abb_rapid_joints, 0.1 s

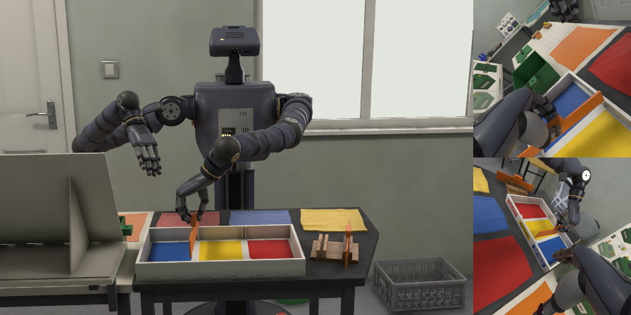R joints 8 68 20 141 86 -90 17, 361 -283 203, 0 0 -100, 87 50 0, 96, tips 15 -12 123, 21 106 124, 4 106 125, -13 107 122, -28 104 102. L joints 85 -10 -77 32 107 -75 -61, 601 -142 123, 0 2 -100, 17 98 2, 8, tips 15 -33 124, 22 -56 124, 6 -55 125, -12 -53 121, -28 -54 109. Torso joints 681. Base. Camera 2064 -86 661, -97 4 -25, 5 100 -1
T_ROB_R: MoveAbsJ [8.3,67.6,20.4,141.3,85.6,-90.2,17.3], vmax, fine, tool0;
T_ROB_R: g_MoveTo 96.0;
T_ROB_R: Set_thumb [15.0,-12.0,123.1];
T_ROB_R: Set_index [21.1,105.7,124.2];
T_ROB_R: Set_middle [4.0,106.3,125.3];
T_ROB_R: Set_ring [-12.5,106.8,121.6];
T_ROB_R: Set_little [-28.2,104.4,102.2];
T_ROB_L: MoveAbsJ [85.1,-10.4,-77.2,32.2,107.0,-75.0,-61.4], vmax, fine, tool0;
T_ROB_L: g_MoveTo 8.0;
T_ROB_L: Set_thumb [15.3,-32.6,123.9];
T_ROB_L: Set_index [21.8,-56.3,124.1];
T_ROB_L: Set_middle [5.6,-54.8,125.2];
T_ROB_L: Set_ring [-11.9,-53.1,121.3];
T_ROB_L: Set_little [-28.1,-54.1,108.7];
Set_torso [680.9];
Set_base [0.0,0.0,0.0];

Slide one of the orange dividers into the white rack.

T_ROB_R: MoveAbsJ [8.0,67.3,20.5,141.4,85.3,-90.2,17.1], vmax, fine, tool0;
T_ROB_R: Set_thumb [14.9,-11.9,123.1];
T_ROB_R: Set_index [21.1,105.6,124.3];
T_ROB_R: Set_middle [3.9,106.2,125.3];
T_ROB_R: Set_ring [-12.6,106.7,121.6];
T_ROB_R: Set_little [-28.2,104.3,102.2];
T_ROB_L: MoveAbsJ [85.5,-9.0,-80.4,35.4,108.4,-72.3,-58.2], vmax, fine, tool0;
T_ROB_L: g_MoveTo 0.0;
T_ROB_L: Set_thumb [12.1,-61.7,110.9];
T_ROB_L: Set_index [20.0,-43.5,118.1];
T_ROB_L: Set_middle [5.2,-43.0,118.6];
T_ROB_L: Set_ring [-11.2,-47.2,118.6];
T_ROB_L: Set_little [-28.0,-54.1,108.8];
Set_torso [682.3];
